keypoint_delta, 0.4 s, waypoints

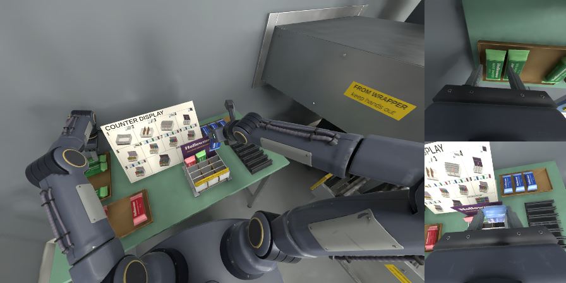R 19 421 412, -36 71 61, 89 7 45, 49. L -612 602 444, -28 95 -14, 44 0 -90, 56. Base. Camera 1533, 0 75 66, 100 0 0

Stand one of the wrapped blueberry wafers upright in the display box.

R489563521509500504492499495 L500500500 B500500500
